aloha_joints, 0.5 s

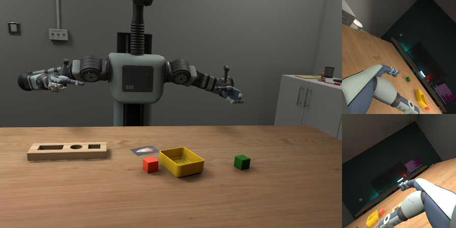R joints 138 109 41 142 0 23 -20, 463 -258 158, 61 79 -1, 79 -60 14, 81, tips 13 -11 103, 20 89 104, 5 89 105, -9 34 56. L joints 143 115 47 139 22 24 10, 472 307 133, 70 -71 9, -70 -65 28, 81, tips 13 11 103, 20 -89 104, 5 -89 105, -9 -34 56. Torso joints 551. Camera 1483 -137 332, -94 21 -26, 21 98 6
[2.492, 2.002, 0.816, 2.426, 0.381, 0.417, 0.180, 1.00, 0.013, 0.011, 0.103, 0.020, -0.089, 0.104, 0.005, -0.089, 0.105, -0.009, -0.034, 0.056, 2.408, 1.897, 0.723, 2.473, 0.006, 0.399, -0.341, 1.00, 0.013, -0.011, 0.103, 0.020, 0.089, 0.104, 0.005, 0.089, 0.105, -0.009, 0.034, 0.056, 0.551]

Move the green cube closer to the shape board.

[2.549, 1.669, 0.680, 2.261, 0.285, 0.441, 0.170, 0.75, 0.013, -0.002, 0.104, 0.020, -0.076, 0.106, 0.005, -0.074, 0.105, -0.009, -0.034, 0.056, 2.408, 1.897, 0.721, 2.472, 0.005, 0.399, -0.342, 1.00, 0.013, -0.010, 0.103, 0.020, 0.089, 0.104, 0.005, 0.089, 0.105, -0.009, 0.034, 0.056, 0.551]
